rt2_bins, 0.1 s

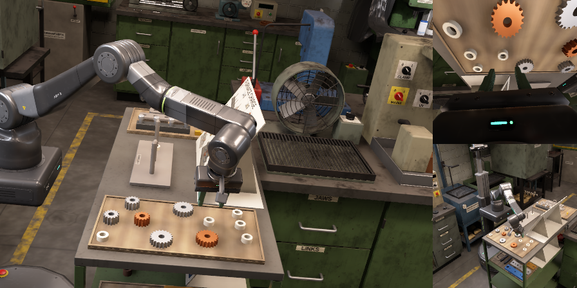R 652 -314 78, -5 42 -91, -99 -11 1, 44. Base. Camera 540 -1416 737, 9 91 -41, 99 -3 13

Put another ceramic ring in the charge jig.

0 129 127 123 129 128 127 154 128 128 128
